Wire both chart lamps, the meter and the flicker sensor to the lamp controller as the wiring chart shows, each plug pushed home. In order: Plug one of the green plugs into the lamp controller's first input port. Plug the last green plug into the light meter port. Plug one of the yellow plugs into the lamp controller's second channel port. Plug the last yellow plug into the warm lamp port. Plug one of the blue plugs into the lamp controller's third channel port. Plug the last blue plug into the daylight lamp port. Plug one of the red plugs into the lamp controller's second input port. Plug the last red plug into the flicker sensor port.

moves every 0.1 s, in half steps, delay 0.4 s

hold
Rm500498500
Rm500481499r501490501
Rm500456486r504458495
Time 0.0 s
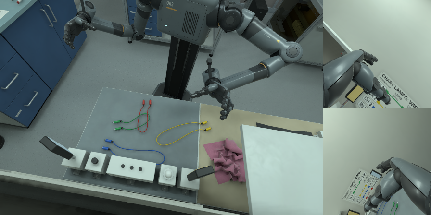C560 R420613401560493420421512440096t517487622i529606624m506607625r482607621e469668494 L546609320427482434433538564096t517513622i529394624m506393625r482393621e645612388

Ri500499500m500446464r505437468
Rm500460458r503450449
Rm500483470r501479455
hold
Rm500499494r500500493
Rm500500496
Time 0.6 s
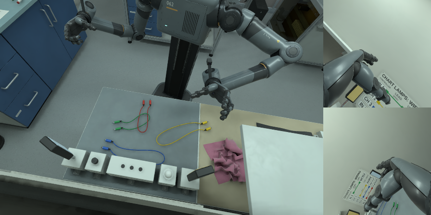C560 R420613401560493420421512440075t517487622i529605624m506553599r487549602e469668494 L546609320427482434433537564096t517513622i529394624m506393625r482393621e645612388

Rr500500499 Lm500502500
Lm500519499r501511502
Lm500544486r504542495
Li500501500m500554464r505563468
Lm500540458r503550450
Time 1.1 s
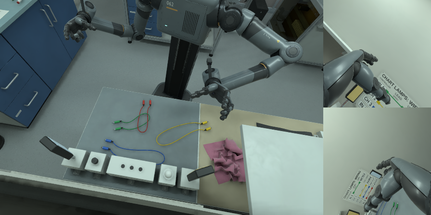C560 R420613401560493420421512440071t517487622i529605624m506544576r487540567e469668494 L546609320427482434433537564096t517513622i529394624m506393625r482393621e645612388

Lm500517470r501522458
hold
Lm500501494r500501493
Lm500500496r500499495
Lm500500497
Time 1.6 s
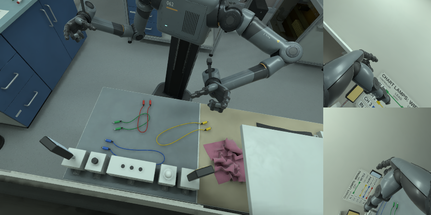C560 R420613401560493420421512440071t517487622i529605624m506544575r487540567e469668494 L546609320427482434433537564072t517513622i529395624m506454586r487460582e645612388

L498500501501502502500
L494500500502506506500
L489500499503510512500
L485500498504514515500
L482500497507516519500
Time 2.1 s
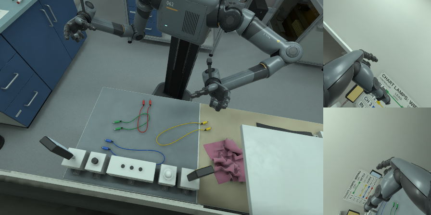C560 R420613401560493420421512440071t517487622i529605624m506544575r487540567e469668494 L546609320427482434433537564071t517513622i529395624m506456575r487460567e645612388

L478500496508520523500
L476502496510524528500
L472502495513526532500
L469504494515530533500
L465504495518534536500e487512489
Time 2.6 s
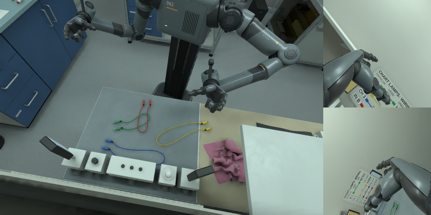C560 R420613401560493420421512440071t517487622i529605624m506544575r487540567e469668494 L542609320423475442437525573071t517513622i529395624m506456575r487460567e644614387

L463506494523536539500
L459508493526536541500
L459510493530538542500
L454512492534540542500
L452514492539542543500e478520487
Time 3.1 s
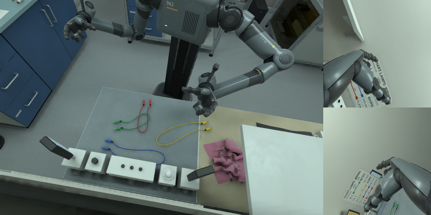C560 R420613401560493420421512440071t517487622i529605624m506544575r487540567e469668494 L533609319420456459456496590071t517513622i529395624m506456575r487460567e641619385

L450518491543542544500e475518486
L446522492547542543500e473520487
L444526493553542541500e472524487
L443530495556542538500e470524488
L439534496560540537500e468522488
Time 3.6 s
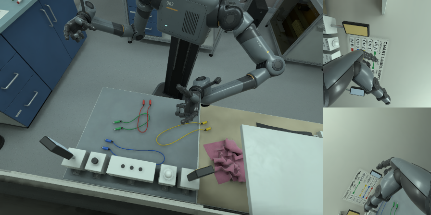C560 R420613401560493420421512440071t517487622i529605624m506544575r487540567e469668494 L521611317429436471500458591071t517513622i529395624m506456575r487460567e635626382

L435536499563538534500e465520487
L432542502569538531500e463520487
L433546506571536526500e463518487
L432548510573532524500e461516488
L434550516574528519500e461516488
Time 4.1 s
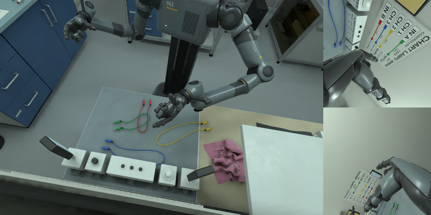C560 R420613401560493420421512440071t517487622i529605624m506544575r487540567e469668494 L506619315443429459551430550071t517513622i529395624m506456575r487460567e626633379

L437552521577528514500e462512490
L444558524577526508500e464508489
L452562521577522500500e465502487
L461564525575518492500e467502486
L470562527573514488500e468500488
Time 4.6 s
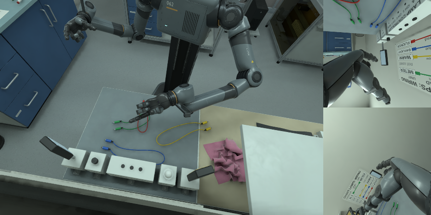C560 R420613401560493420421512440071t517487622i529605624m506544575r487540567e469668494 L488633317442452435573434483071t517513622i529395624m506456575r487460567e615639376

L477560529572510484500e468500490
L482556532567506481500e468500490
L488554532565502478500e468502490
L494546533562498477500e471500491
L500542531558496476500e474500495
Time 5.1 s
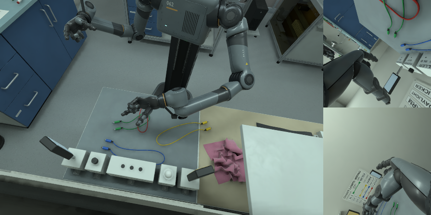C560 R420613401560493420421512440071t517487622i529605624m506544575r487540567e469668494 L476651324430504429565463434071t517513622i529395624m506456575r487460567e606641373

L504536530552494477500e476498494
L506532529546494477500e476498494
L507528527541494476500e478500496
L506522523536492480500e481500497
L508518521530492481500e484498496
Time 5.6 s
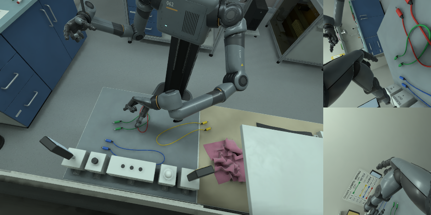C560 R420613401560493420421512440071t517487622i529605624m506544575r487540567e469668494 L475666333436554446561493421071t517513622i529395624m506456575r487460567e598642371

L509514518526494482500e487498497
L507510517521494486500e487500499
L505506511516496489500e492500500
L504504507510498491500
L503502503
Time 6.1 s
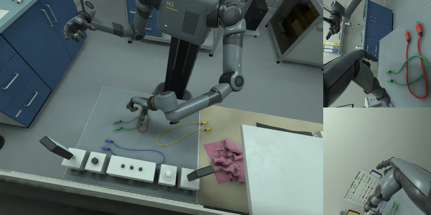C560 R420613401560493420421512440071t517487622i529605624m506544575r487540567e469668494 L477674340452581465566507425071t517513622i529395624m506456575r487460567e593641370

hold
hold
L500500500
hold
R497502497502504501500t500504501i499491501
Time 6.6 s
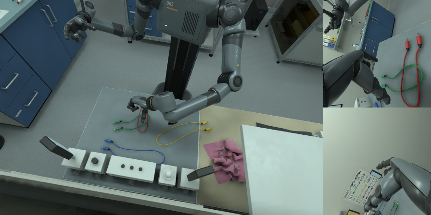C560 R420613401560493420421512440071t517487622i529605624m506544575r487540567e469668494 L478675342459587473569509428071t517513622i529395624m506456575r487460567e591641370

R492508488512512505500t500509502i499486502
R485516477521524509500t500510501i499485497
R480524466530534512500t500512500i499487491
R477528461537542515500t500511495i499488486e466486513
R479528460541544514500t500512488i499489488e458486497
R479526462543544513500t500512485i499490493e449484481
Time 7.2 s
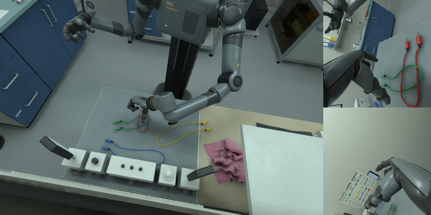C560 R418615399555499416417513446059t517493623i528593625m506544575r487540567e468668495 L478676342459587472569509428071t517513622i529395624m506456575r487460567e591641370

R482526465547546512500t500511489i499490498e438480463
R485524469546546510500t500511495i499495500e425470454
R488524470547544506500t500510499i499495500e399446457
R488526470546544502500t500504499i500499499e378416457
R488530472545546498500t501503498i500493497m500500498r500500498e377394445
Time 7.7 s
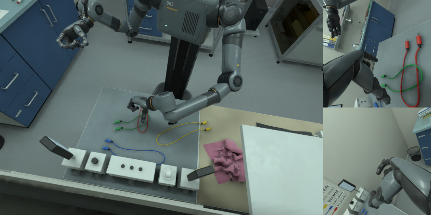C560 R412623389519536409402514485028t517514611i526573609m506544575r487540567e459664496 L478675342459587472569509428071t517513622i529395624m506456575r487460567e591641370

R489530476543546497500t500498500i500498500m500500499r500500499e398392432
R493528483533540493500t500502500e434416433
R498528486522536490500i500500501m500500501r500500501e462440438
R504530484518534489500t500508498i499493497m500500499r500500499e453402449
R505540488512540484500t500501500i500499500m500500501r500500501e446362455
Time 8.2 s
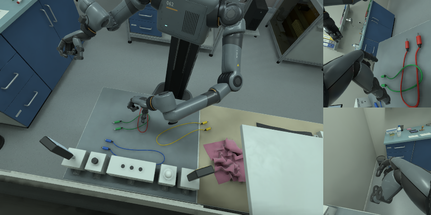C560 R407633382484571431405509531014t518524607i526565607m506544574r487540566e432647484 L478676342459587472569509428071t517513622i529395624m506456575r487460567e591641370

R502552499506552478500t500500501i500503501e463370454
R509558510497558476500m500500501r500500501e485422461
R517558516491558475500e498464469
R528560526489556476500e502492483
R536558532489556476500e502500491
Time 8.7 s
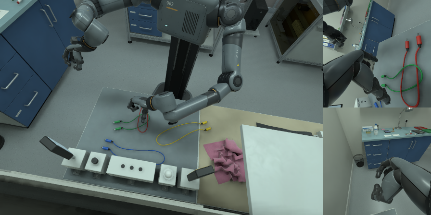C560 R406643379470583453425509565009t517528607i525562608m506544575r487540566e417620469 L479676342459587472569509428071t517513622i529395624m506456575r487460567e591641370

R539556537493556473500e501498496
R542550540494554471500e498492507
R544548546496552470500e495486518
R545546550496548470500e493484529
R539536543495540474500e494492533
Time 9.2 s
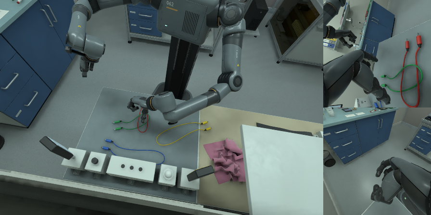C560 R413659386466587464473527592012t517527608i526566609m506544575r487540567e415610462 L478675342459587472569509428071t517513622i529395624m506456575r487460567e591641370

R529526531494528479500
R517514516496514487500 L500500500
hold
R502502499
hold
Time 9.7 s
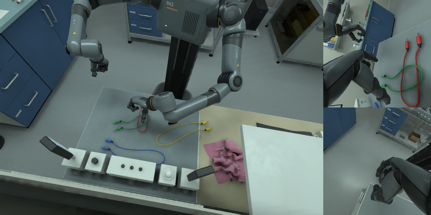C560 R424671399475593474524532591012t517527608i526566609m506544575r487540567e414607469 L478676343459587473569509428071t517513622i529395624m506456575r487460567e591641370

hold
hold
B503500504
B510500516
B520501534
R502502491 L502504493 B529501552
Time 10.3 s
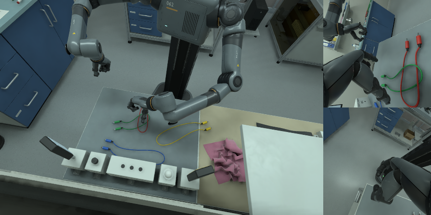C560 R425672399477594473527532591012t517527608i526566609m506544575r487540567e414607469 L478676342459587472569509428071t517513622i529395624m506456575r487460567e591641370

R503502489 B536502562
L504504493502498501500 B539502565
B539502565
L501498502500500500500 B535502559
B529502548
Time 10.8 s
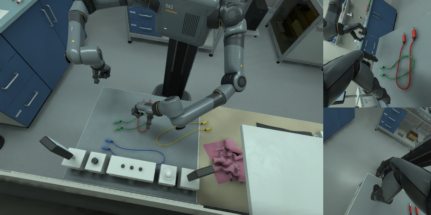C560 R429672382480593471518533593012t517527608i526566609m506544575r487540567e411607451 L487675331462587468575509435071t517513622i529395624m506456575r487460567e597641367

L499496504 B521501533
R499498504 B510500514
R496498507 L495496505
hold
hold
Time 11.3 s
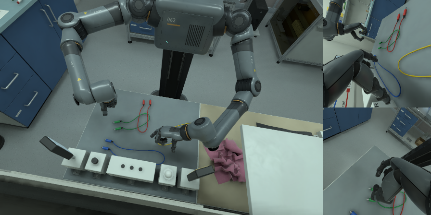C560 R446672339486594468497532595012t517527608i526566609m506544575r487540567e413608403 L515676302470587462588510454071t517513622i529395624m506456575r487460567e613641364

hold
hold
hold
hold
hold
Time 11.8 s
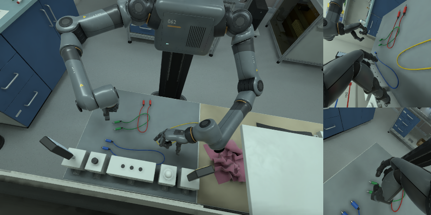C560 R448671336487594467495533594012t517527608i526566609m506544575r487540567e414607398 L517675300471587460589510456071t517513622i529395624m506456575r487460567e614641363

hold
R519520493510506506500
R538542487520512511500e536522436
R553562481527518515500e558520409
R556566478530520519500e575518403
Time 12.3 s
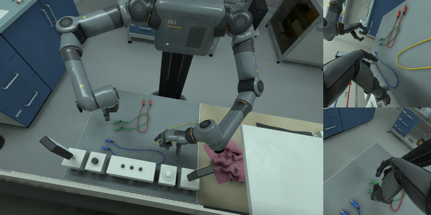C560 R448672335487594467495532594012t517527608i526566609m506544575r487540567e414607397 L517675299471587461589510456071t517513622i529395624m506456575r487460567e614641363

R552558484528518517500e575516417
R538544487520514511500e563516441
R519524495510508506500e535510470
hold
R499500502
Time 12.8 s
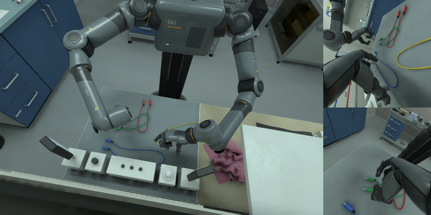C560 R458684332474596488504514599012t517527608i526566609m506544575r487540567e426612380 L518676299471587461589510456071t517513622i529395624m506456575r487460567e614641363

L498498501
R498502501
R491518496500498500500e503498497 L502500499
R481534493e507496494
R478538489499496498500
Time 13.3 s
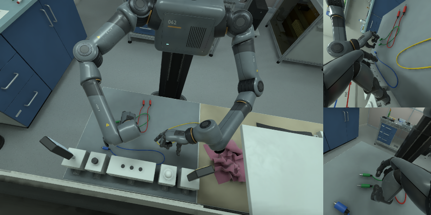C560 R462690331468595498510505599012t517527608i526566609m506544575r487540567e434614372 L518676299471587461589510456071t517513622i529395624m506456575r487460567e614641363

R482536488
R491528488
R499518488
R504510493
R501508498
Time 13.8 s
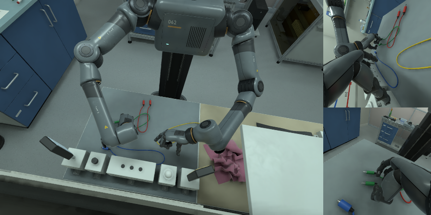C560 R459695330469595498508505600012t517527608i526566609m506544575r487540567e435614371 L518675299471587461589510456071t517513622i529395624m506456575r487460567e614641363

R499508502
R499510504
hold
hold
hold
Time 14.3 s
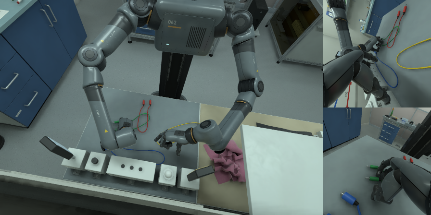C560 R458700327469595498508505600012t517527608i526566609m506544575r487540567e438617370 L518675299471587461589510456071t517513622i529395624m506456575r487460567e614641363

R501504502
R501506502t499501500
hold
R498506501
hold
R501506502
Rt499503501i500498501
R501504502t499505500i499496500
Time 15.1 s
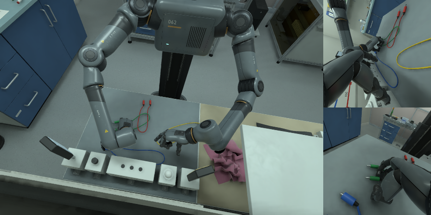C560 R458702328469595497508505600012t518527607i526566609m506544575r487540567e438618370 L518675299471587461589510456071t517513622i529395624m506456575r487460567e614641363

Ri500495500
R500504500t500503500i500495500
Ri500495500
Ri500495500
Rt500502500i500495500
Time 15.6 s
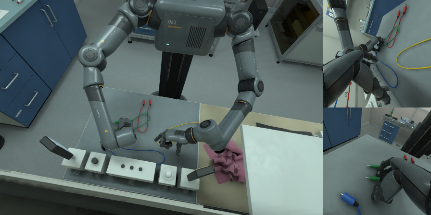C560 R458702328469595497508505600009t517528607i526564609m506544575r487540567e438618370 L518675299471587461589510456071t517513622i529395624m506456575r487460567e614641363

Rt500503500i500495500
R498502501t500504501i500500501
R498498501t500502499i500497498m500500499
R498494501t501508496i500492494m500500497r500500497
R498484501t502514493i499486490
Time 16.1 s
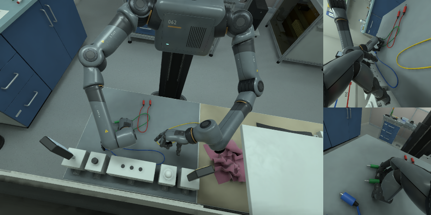C560 R458702328469595497508505600003t518531607i525557609m506544575r487540567e438618370 L518675299471587461589510456071t517513622i529395624m506456575r487460567e614641363

R500474500t501510495i499490494m500500497r500500497
R501470502t502505498i500495498m500500497r500500497
R501470502m500500497r500500497
R500480500m500500497r500500497
Rt502507498i500493497m500500497r500500497
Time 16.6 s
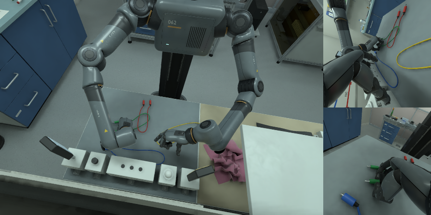C560 R458699328469595497507505600000t517534606i525554608m506544572r487540564e437616370 L518675299471587461589510456071t517513622i529395624m506456575r487460567e614641363

hold
Rm500500497r500501497
R504498499500498500500t502509496i500492496m500500497 L502500499t500497501i499508502
R519490495495486497500i499491495m500500497 L509502493499502504500t500492502i499513502
R540480489490474492500t502511495m500501498r500501499 L517502487497502511500t500488501i499515498
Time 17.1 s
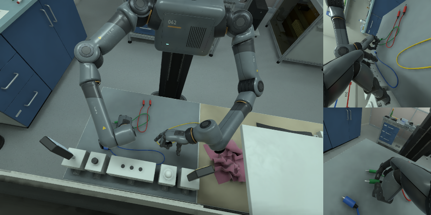C560 R458694328469595497507505600000t517533607i525555608m506544568r487540560e436614371 L518675299471587461589510456071t517513622i529395624m506456575r487460567e614641363

R562472483484460488500i499491495 L522502483495502514500t500489501i499511495
R575468479482450486500r500501499 L525500485495502514500t500490497i499510489
R582474475481444484500t503511495i499490494 L530502488496502516500t500489491i499511487
R586484472485442483500t503514494i499488493 L537504490495502518500t500488485i499510490
R589496469487442483500t503513494r500501500 L541504491495502520500t500490487i499510495
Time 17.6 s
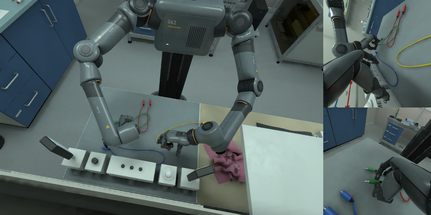C560 R462692326472596491498509600000t517533607i525554609m506545564r487541557e436612370 L519676298467586460588513455056t517505624i528409625m506456575r487460567e615642364

R589508469489442482500t503511495i499490494 L539504491495502518500t500490492i499509498
R585520470492444479500 L532502495495502514500t500490497i500505499
R577526472494448479500t504513493i499488492 L525502501497502511500t500490499i500505500
R562526477497456482500t504515492i499486491 L522502504496502509500t501497499i500504499m500500499r500500499
R543520484497468488500t504517490i499484489 L519502503498500509500t500503500i500501500m500500499
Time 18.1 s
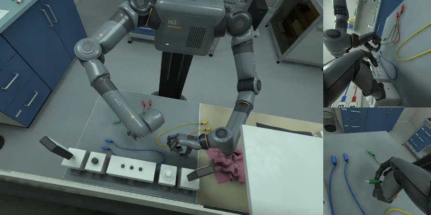C560 R485687318498595468452527584000t516534607i525554609m506545563r486543556e440608366 L528676294454578457585524452028t517486610i526426609m506456575r487460567e618647370

R523512492498484492500t505519489i499483487 L513500503t500500501i500501500m500501500
R508504498t505518490i499483488 Lt500497501i500500501m500500501
R500500500t505514493i499487492m500500499r500500499 Lt500496500r500500501
R498500501500500500500t504510496i499491495 Lt500494498i499506498m500500499r500500499
Lt501489496i499511495m500500497r500500497
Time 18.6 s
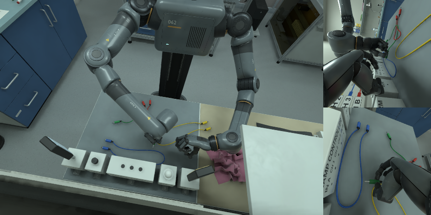C560 R505693312527591469427540555000t516534607i525554609m506545563r486543556e448611362 L535676294445571456581532450015t518477607i526434608m506456574r487460566e620651376

Rr500500501 Lt499500500i500499500m500500499r500500501
R497500490 Lt499503501m500500501r500500502
R492500469502502499500 L500500500r500500502
R488502449504504499500 Lt500502501i500497501
R487504439504504499500
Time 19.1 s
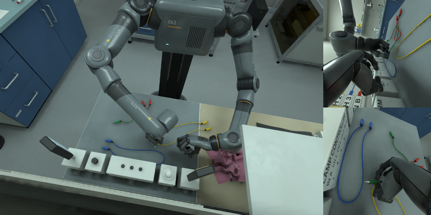C560 R506694311529591470426541553000t516534608i525554609m506545562r486543555e448612362 L535676294445571456581532450005t518470606i525440607m506456574r487460565e620651376

R491502444t504511494i499490493m500500501
R492498457t505513493i499488492
R494498471
R496500487t504510495i499491495
hold
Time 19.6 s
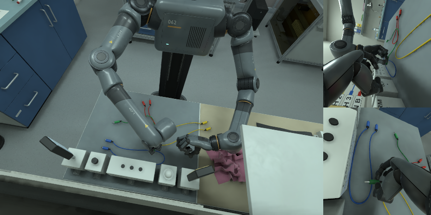C560 R504694302528592471427540556000t516534608i525554609m506545562r486543556e453613360 L535676294445571456581532451011t517472608i526435609m506456575r487460567e620651376

hold
Ri499491494
R500500500
R501500496502496499500
R502500491
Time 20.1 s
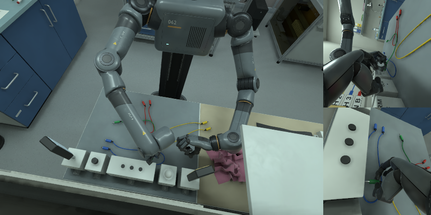C560 R502694295528592471427540556000t516534608i525554609m506545563r486543556e457613359 L535676294445571456581532451011t517473608i526434609m506456575r487460567e620651376

R499498490500498500500
R497498490
R497500488
R498500486
R500498484
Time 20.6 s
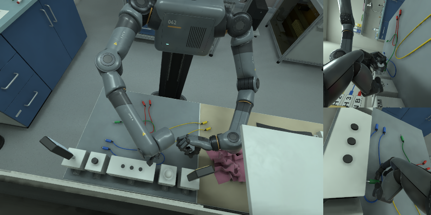C560 R502694294529592472427540555000t516534608i525554609m506545563r486543556e458613358 L535676294445571456581532451011t517473608i526434609m506456575r487460567e620651376

R499498482t505513494i499489493
R499500482t505514492i499486491
R499500480t506516492i499484490
R499498482t506517490i499482488
R500498484t507519489i499481486
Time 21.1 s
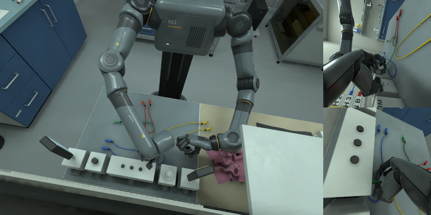C560 R502694291529592473426540555000t516534607i525554609m506545563r486543556e460613358 L535676295445571456581532450011t517473608i526434609m506456575r487460567e620651376

R500496485t507519488i499480485
R499496488
R497498488
hold
R499498488
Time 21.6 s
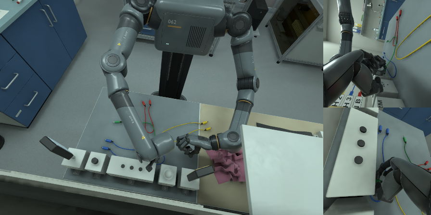C560 R502694289529592472426540555000t516536607i525555609m506545563r486543556e462613357 L535676295445571456581532450011t517473608i526434609m506456575r487460567e620651376

R499500490
R499500496
R498500501
hold
R500500500
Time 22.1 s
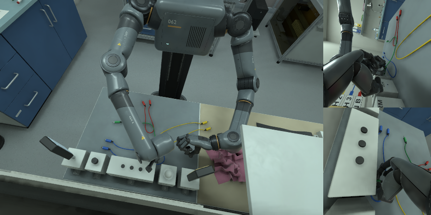C560 R502694289529592473426540555000t515536607i525555609m506545563r486543556e462613357 L535676295445570456581532450011t517473608i526434609m506456575r487460567e620651376

hold
R500500500t508518489i499481486 L498500501
Rt504510495i499489494 L504500499
Rt500501500i500499500 L513502494502494499500
Rt500499500i500501500 L523504492506490498500
Rt500499500i500502500 L525502493506488498500
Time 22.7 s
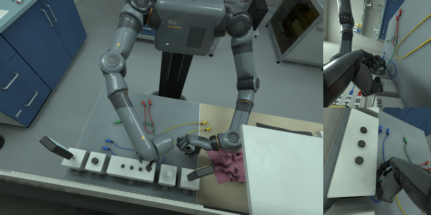C560 R502694289529592472426540555000t515536607i525555609m506545563r486543556e461613357 L535676294445571456581532451011t517473608i526434609m506456575r487460567e620651376

R498492507t500498499i500502499 L528502490506486500500
R496476522502498499500t500497499i500502499 L534504487506484500500
R496462547t501492500i501508499m500499504r500499503 L537504484508484498500
R508458575500502500500t502494501i501508500m500500506r500499505 L539504483508482498500
R504460590501512504500m500500506r500499505 L540504481510480499500
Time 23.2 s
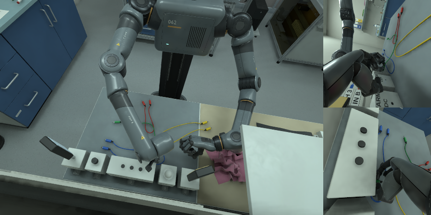C560 R501694290529592472426540555001t515534607i525557610m506545563r486543556e461613357 L540677293449573454584533458011t517473608i526434609m506456575r487460567e622651377

R482468586503530510500m500500506r500499505 L540504479509480502500
R458478574502546516500m500499505r500499504 L539504475509482502500
R442488560505554517500m500499504r500499504 L538504471508482500500
R433496552506558515500r500499503 L537504469508482500500
R429502551508560512500 L537504469509482502500
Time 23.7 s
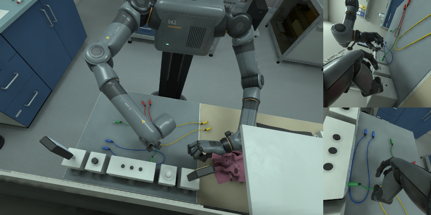C560 R501684306526592471429539559012t517527608i526565609m506545570r487542562e449608361 L550678288457577453590536475011t517473608i526434609m506456575r487460567e627650380

R428506549508560512500 L533502470507484502500
R430510546511560511500 L531502469505484503500
R431514544515560510500 L529504469505486503500
R434518541518558512500 L527506470507486502500
R436522538520556511500 L524504473504488501500
